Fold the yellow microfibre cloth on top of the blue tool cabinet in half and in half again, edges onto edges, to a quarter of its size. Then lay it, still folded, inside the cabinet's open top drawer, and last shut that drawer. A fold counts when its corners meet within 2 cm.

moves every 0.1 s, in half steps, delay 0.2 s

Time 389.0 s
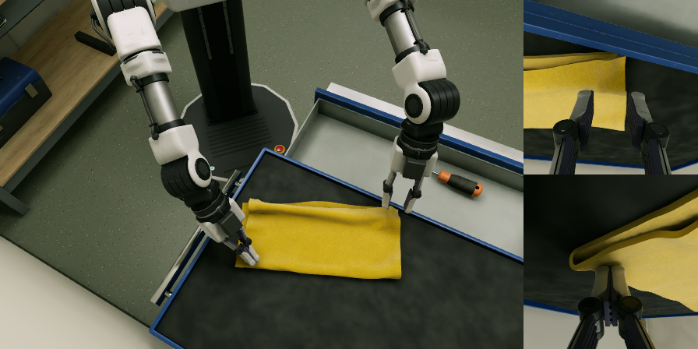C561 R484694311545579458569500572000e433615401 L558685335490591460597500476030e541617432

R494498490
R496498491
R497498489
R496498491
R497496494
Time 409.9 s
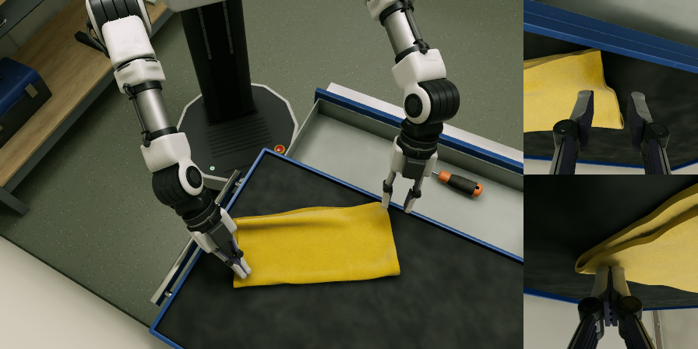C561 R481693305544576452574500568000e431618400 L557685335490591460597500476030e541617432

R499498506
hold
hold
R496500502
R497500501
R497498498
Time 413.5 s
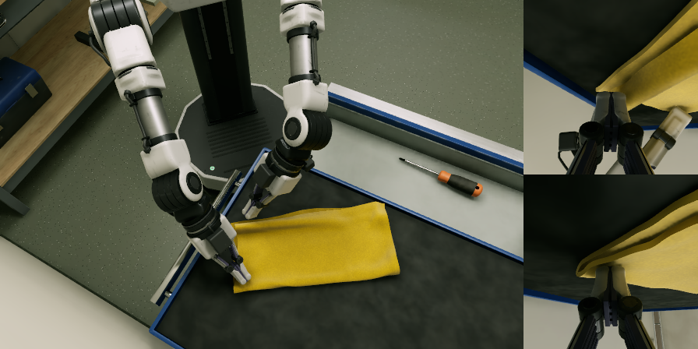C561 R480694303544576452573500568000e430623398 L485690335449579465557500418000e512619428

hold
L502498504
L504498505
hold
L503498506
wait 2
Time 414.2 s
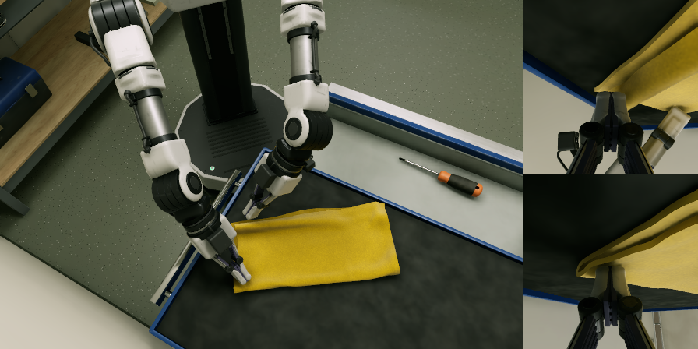C561 R480694303544576452573500568000e430623398 L485690334449579465557500418000e512619428

hold
L500500504
L500504504
L500510504
L501510503
L501512503
L500510504
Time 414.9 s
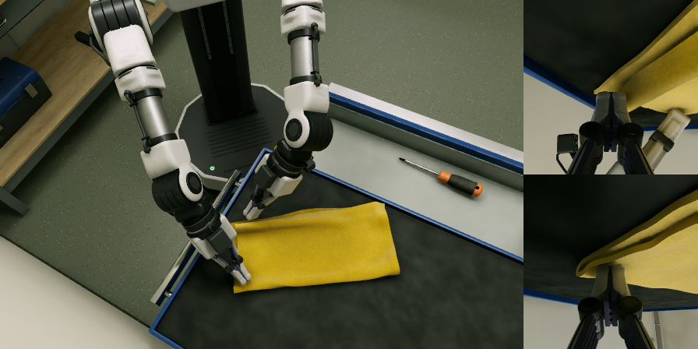C561 R480694303544576452573500568000e431623398 L485691334449579465557500418000e512619428

L500510504
L500510504
L501510505
L501510505
L501510505
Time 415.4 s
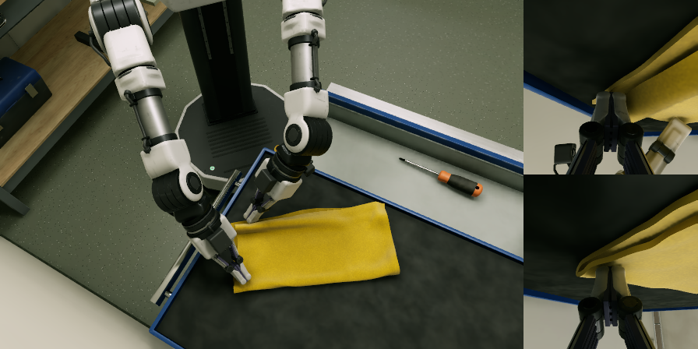C561 R480694303544576452573500568000e430623398 L485694334449579465557500418000e512622428

hold
L501498505
L500498504
hold
hold
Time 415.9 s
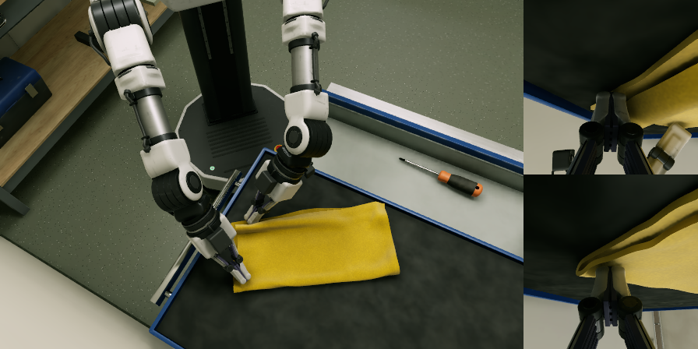C561 R480694303544576452573500568000e430623398 L485695334449579465557500418000e513624427

hold
hold
R499498502
R499498497
R498498496
R498498496
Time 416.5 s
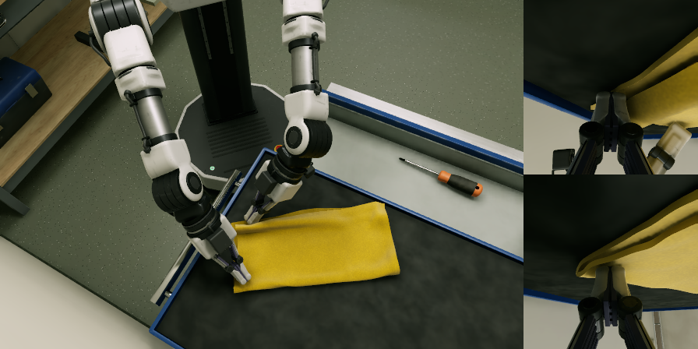C561 R480694302544576452573500568000e430623398 L485695334449579465557500418000e513624427

R498498496
R499498495
hold
hold
hold
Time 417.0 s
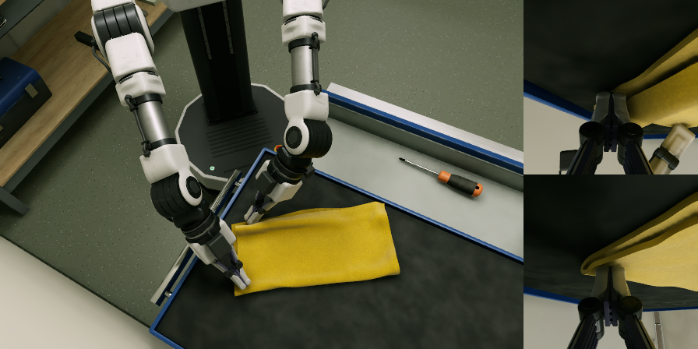C561 R480694300544576452573500568000e430628397 L485695334449579465557500418000e513624427

hold
hold
R500498507
R503498506
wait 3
R497482510
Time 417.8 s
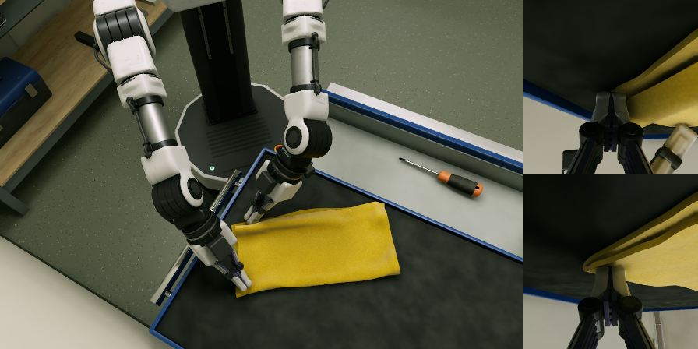C561 R481694300544576452573500568000e430630397 L485695334449579465557500418000e513624427

R497470514500498500510
R488462525500488500508
R478466538502478501514
R467468546502468501500
R464474551502462501515
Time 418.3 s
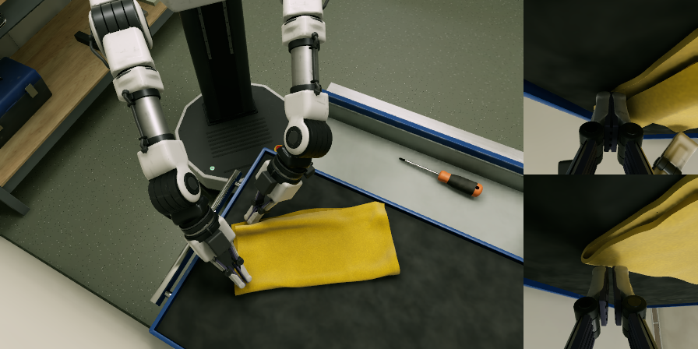C561 R480690301546576453572500570006e429623398 L485695334449579465557500418000e513624427

R465480554502458501500
R467484553502456501519
R471490550502454501500
R472496549502454501513
R473498547500452500500
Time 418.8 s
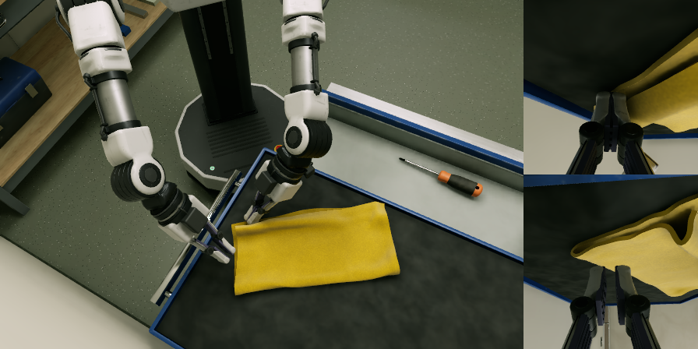C561 R472684312557576469547500588015e421609399 L485695334449579465557500418000e513624427

R474500545500454500500
R481500537502462501500
R488500525502474501500
R494500515
hold
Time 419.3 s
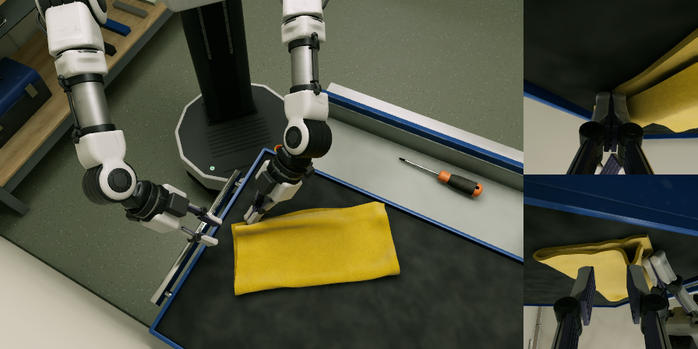C561 R465684322564576492512501599028e415608397 L485695334449579465557500418000e513624427

R501498505
hold
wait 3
R503498502
hold
hold
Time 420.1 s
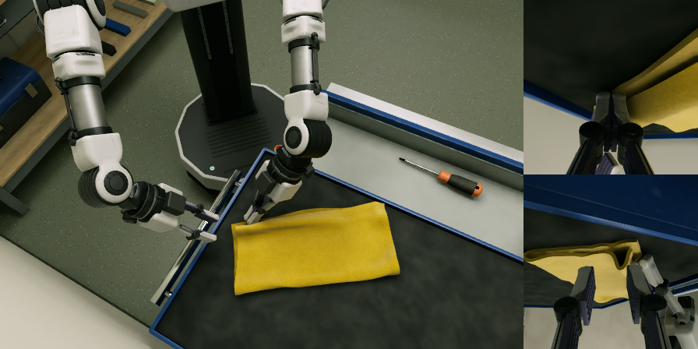C561 R465684323564577496506500600028e414609397 L485695334449579465557500418000e513624427

hold
R505498496500510500496
R512500486500524500488
R520500477498536499500
R524500470498544499492
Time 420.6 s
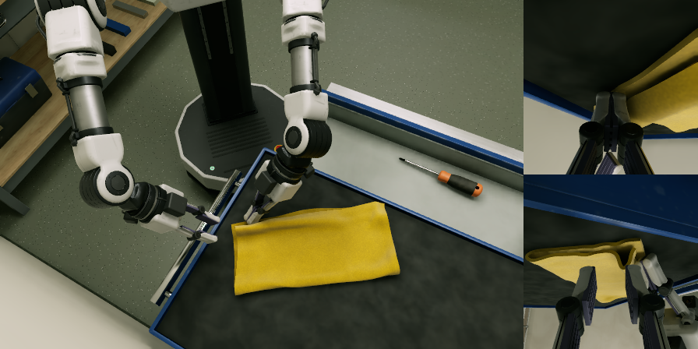C561 R465684322564577493511500599021e414610397 L485695334449579465557500418000e513624427

R525498468499550497500
R525498468498550499491
R524500470498548499500
R524504470498546499500
R526510471497540498500
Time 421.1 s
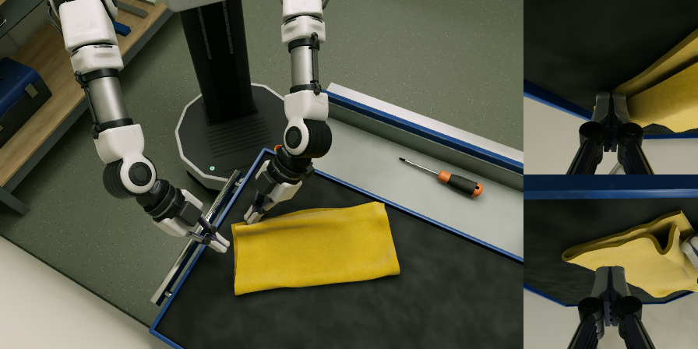C561 R471684314558576469547500588000e420607399 L485695334449579465557500418000e513624427

R528516472497532498500
R527520474497526498500
R524520479498522499500
R514520487498514499500
R506518497
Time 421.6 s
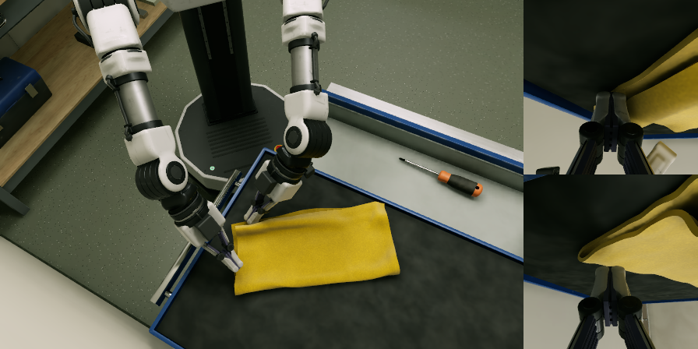C561 R478688306547575453570500571000e428612400 L485695334449579465557500418000e513624427

R502518501
R501516503
R500512504
R498508503
hold
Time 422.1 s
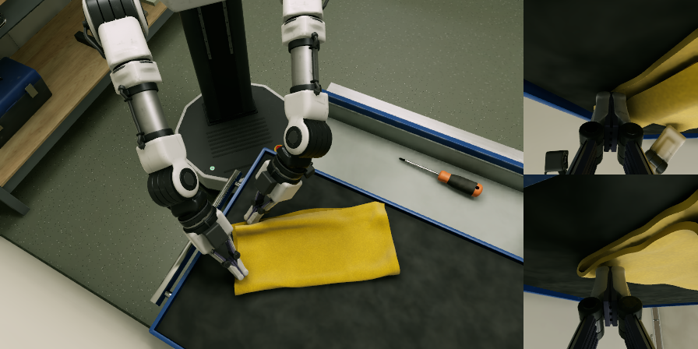C561 R479693304546574451573500568000e430618399 L485695334449579465557500418000e513624427

hold
R499498506
hold
hold
R501498503
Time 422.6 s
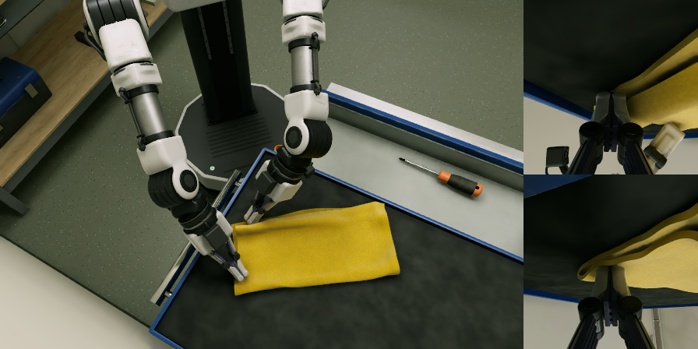C561 R479694304546574451573500568000e430619399 L485695334449579465557500418000e513624427

R500498500
R499500495
R498498492
R499498490
R498498492
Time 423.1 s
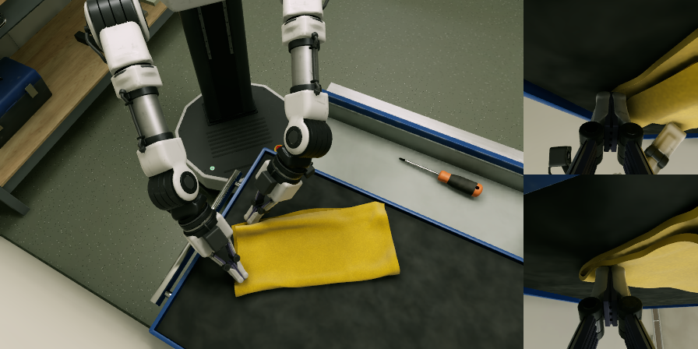C561 R479694303546574451573500568000e430621399 L485695334449579465557500418000e513624427

R501498491
R501496491
R501500491
R498498492
hold
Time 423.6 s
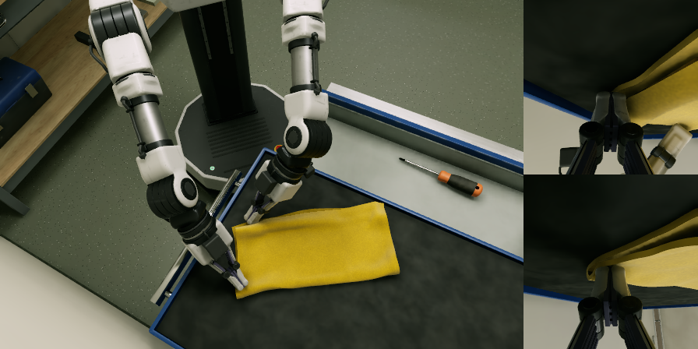C561 R479694299546574451573500568000e429627397 L485695334449579465557500418000e513624427

hold
hold
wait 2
R498498508
R497498510
hold
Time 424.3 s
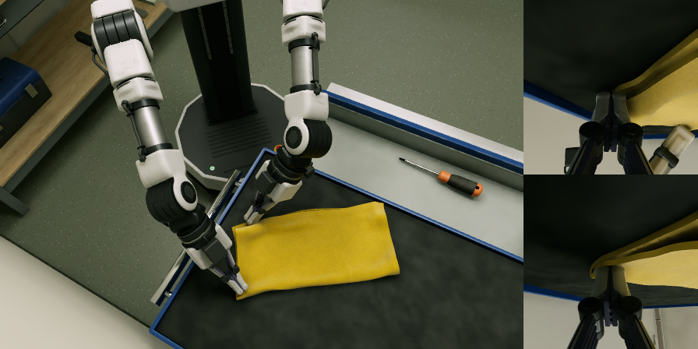C561 R479694298546574451573500568000e429631397 L485695334449579465557500418000e513624427

hold
hold
R499482509
R497468514499500502510
R488460525499490502508
R478464538501476503515
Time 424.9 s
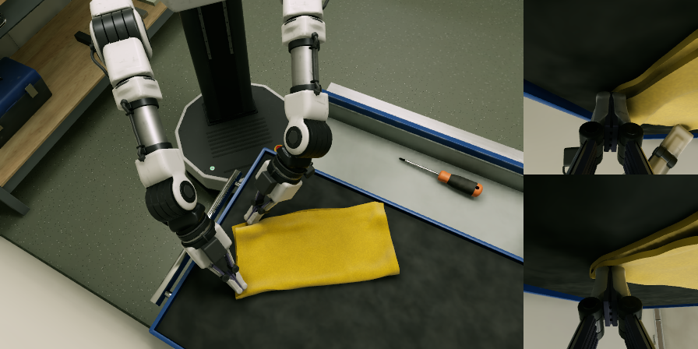C561 R479694298546574451573500568000e429629397 L485695334449579465557500418000e513624427

R469468547502464504500
R464472551503458502515
R466480552503456502500
R468484548503454502504
R471490546503452502500
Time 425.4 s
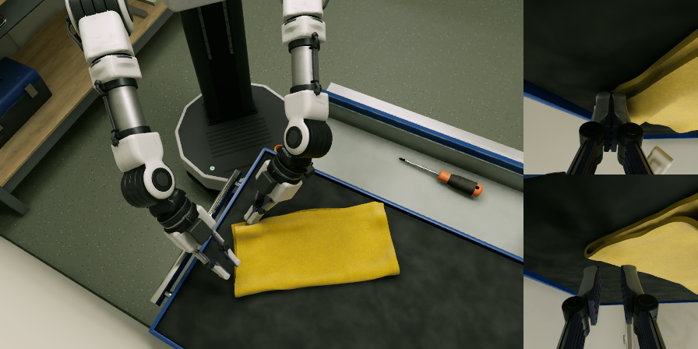C561 R473685306553575461558501581022e423613398 L485695334449579465557500418000e513624427

R473496542502452501503
R477500540500452500500
R478500538500452500500
R482500531502462501500
R487500523502472501500
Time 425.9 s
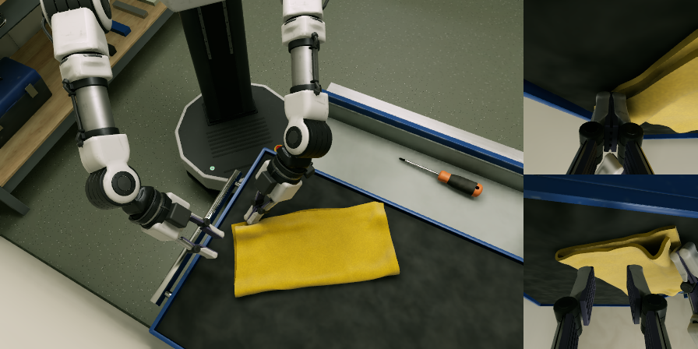C561 R466683316563576485523501597028e416611397 L485695334449579465557500418000e513624427

R496500516
hold
R500498507
hold
hold
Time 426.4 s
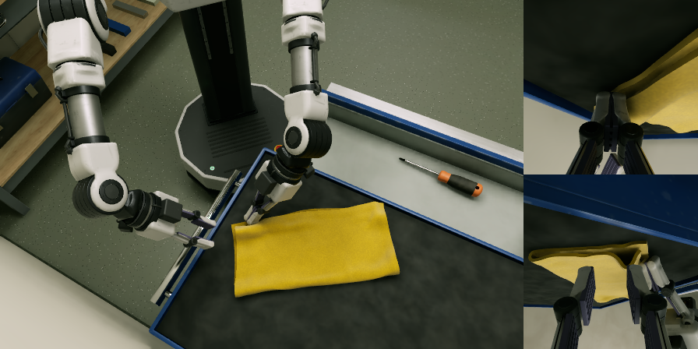C561 R463684320564577498503500600028e413615395 L485695334449579465557500418000e513624427

hold
hold
R503498502
hold
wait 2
L500498512
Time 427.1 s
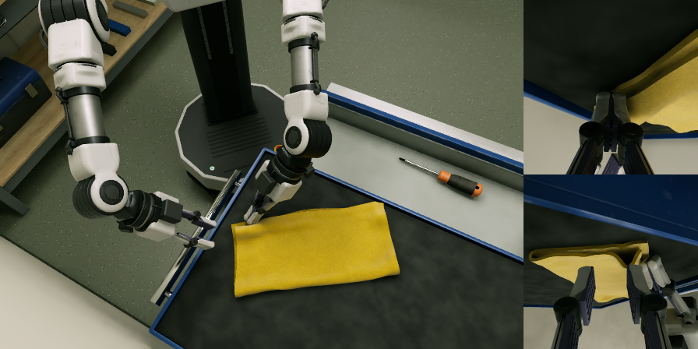C561 R464684320564577498503500600028e414616395 L485695334449579465557500418000e513624427

L500498516
L499498522
L499500525
L498500527
L499500525500502500500
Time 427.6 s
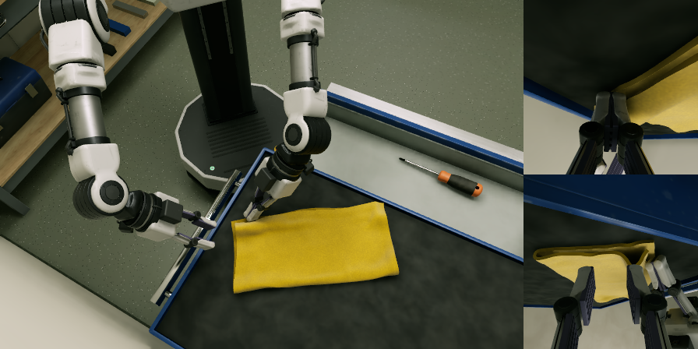C561 R464684320564577498503500600028e414616395 L485695336449579465557500418000e512620428

L499500522
L500500516
hold
L500500507
hold
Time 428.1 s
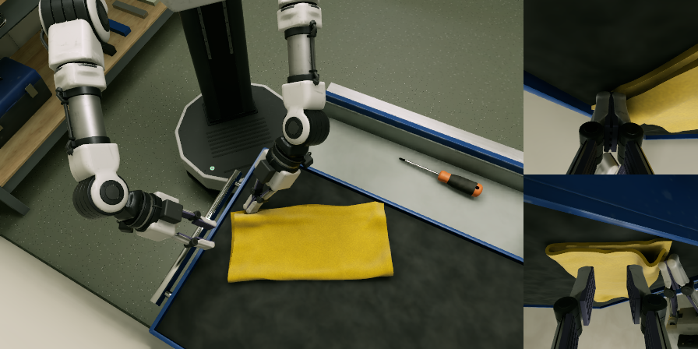C561 R464684320564577498503500600028e414616395 L485695340449579465557500418000e510615429

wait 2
R497484505 L500482504
R490470506 L502466504500500500510
R481454512499504502500 L512450500500494500507
R476450521499510502500 L524446498503486499518
R473452535501522505500 L547450490505472496500
R470460545502530508500 L565460484507458492524
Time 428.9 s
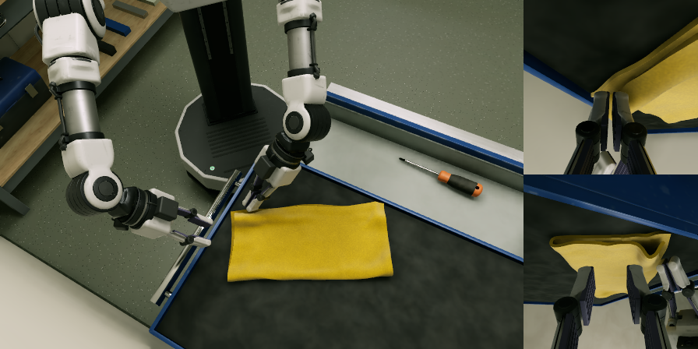C561 R462680320564577497504500600028e412611396 L485691340450579465557500418005e510611430

R468464551501536510500 L575468478508450493500
R469468549501534510500 L573478477508448493511
R475472539502528508500 L562488476506448494500
R481476529503520506500 L552496477505448496510
R485480522502514504500 L542504478504448498500
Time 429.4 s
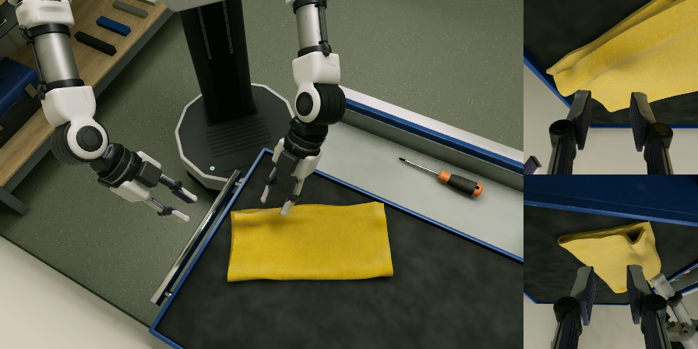C561 R454670330558580482528501596028e407586407 L500681335467583456581501442039e513604432

R488482521502514504500 L542506478504446498511
R487480523502514504500 L542510478504446498500
R490480522502514504500 L541508480504448498505
R492484518501510503500 L531506486501458498500
R495490513501506503500 L521504491501472498500
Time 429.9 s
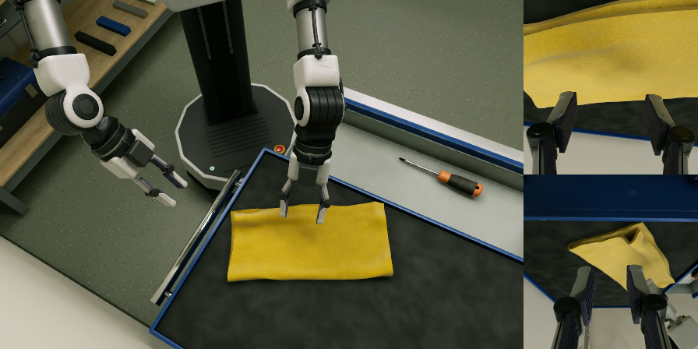C561 R450665335552582476542500591028e405577414 L511682329490586450598501482059e513608431

R498494508 L511504497499486497500
R500496504500502500500
L501498505498498499500
hold
L501498505
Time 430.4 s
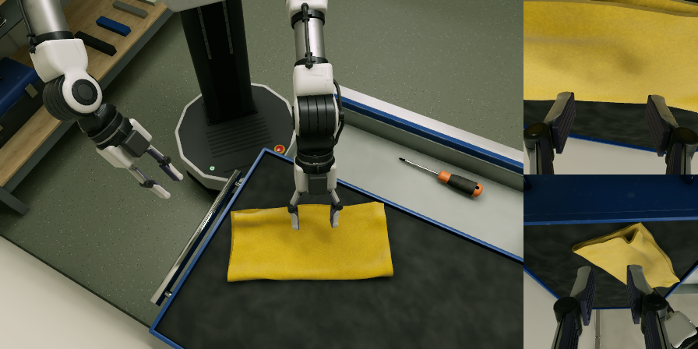C561 R448663338549583473547500588028e404574417 L516684326502587450600500504062e513614429

L498506503502500501500
L491518504504500500500
L486526504507500500500
L484530504509500501500
L488524505
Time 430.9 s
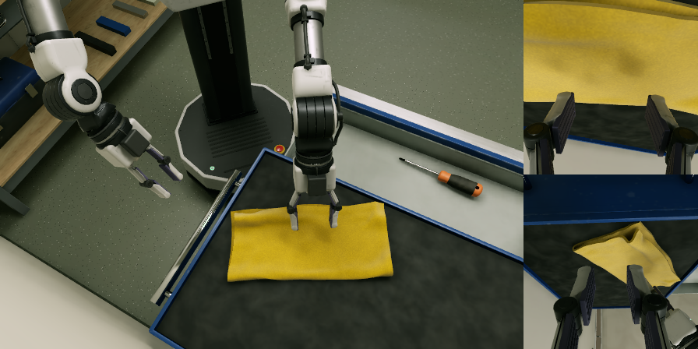C561 R448663338549583473548500588028e404574417 L515685326502587451600500505062e513615429

L494512506
hold
hold
hold
hold
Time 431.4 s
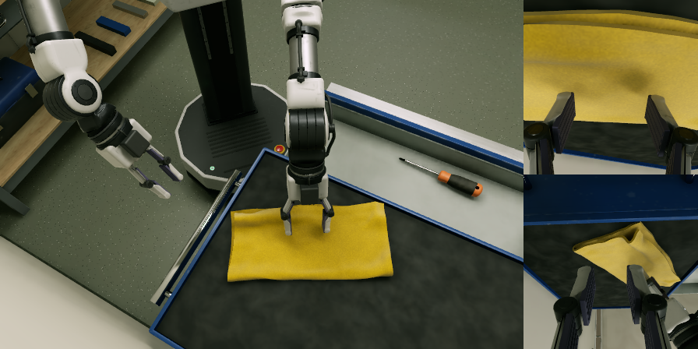C561 R448663338549583473548500588028e404574417 L513690325502589455600500505062e512622428

L501504505
L501508505
L501510505
L501510505
L501510505
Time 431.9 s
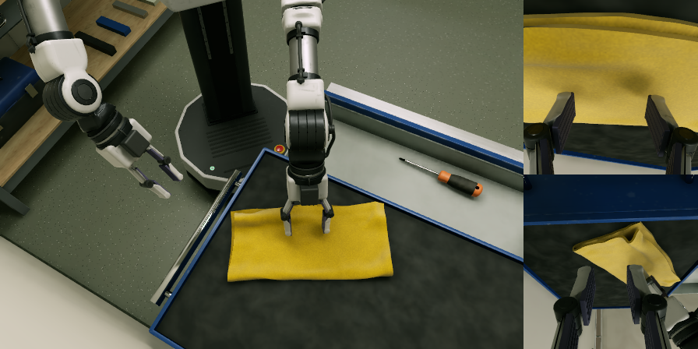C561 R448663338549583473548500588028e404574417 L513691325502589455600500505062e512622428

L501512505
L501510505
L500510507
L502510508
L502512508
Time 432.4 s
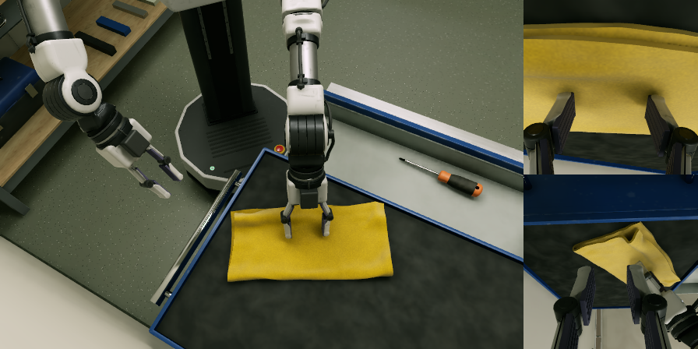C561 R448663338549583473548500588028e404574417 L513694325502589455600500505062e513625427

L501512505
L501514505
L501498505
L501498505502500501497
L501500505500500500496
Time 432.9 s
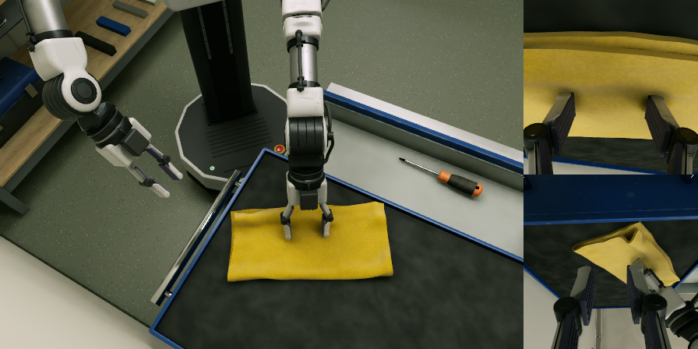C561 R448663338549583473548500588028e404574417 L513696325502589454600500505063e513627427

hold
hold
hold
L501502505502500501490
hold
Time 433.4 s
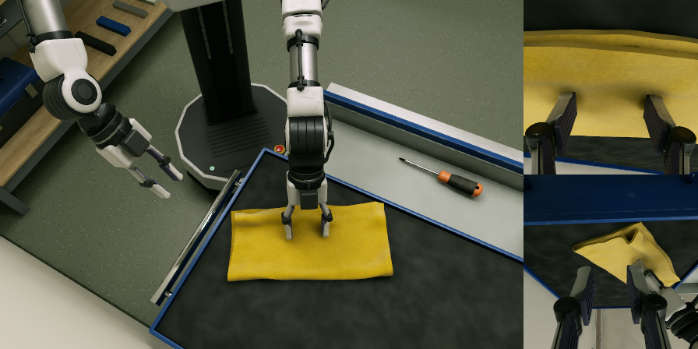C561 R448663338549583473548500588028e404574417 L513695325502589454600500505060e513626427

L500502507502500501496
L500502507
L500502507500500500490
L500502507500500500490
L500504507500500500492
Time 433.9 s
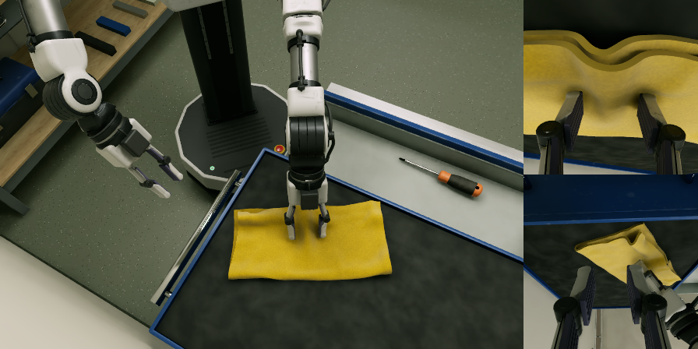C561 R448663338549583473548500588028e404574417 L513695325502589455600500505046e513627427

hold
L501504505500500500490
L501504505500500500490
L500504507500500500494
hold
